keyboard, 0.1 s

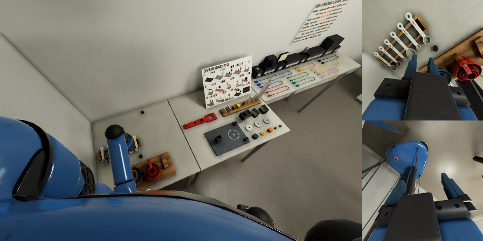R 230 753 -23, 0 100 0, 98 0 -21, 94. L -302 798 316, -4 100 9, 88 8 -47, 30. Base. Head 12 58. Camera 927, 0 85 53, 100 0 0

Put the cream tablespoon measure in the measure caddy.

L> a5 w1 q4 l1
